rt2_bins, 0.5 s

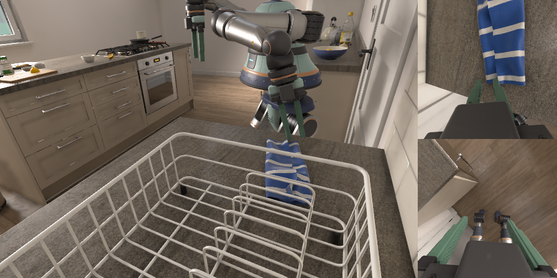R 404 74 1093, 0 0 -100, 0 -100 0, 80. L 278 529 944, -15 29 -95, 83 -48 -28, 22. Camera 650 995 1236, -24 -85 -47, -95 30 -5

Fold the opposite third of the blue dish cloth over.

0 128 128 128 128 128 128 0 147 162 154 124 85 125 185
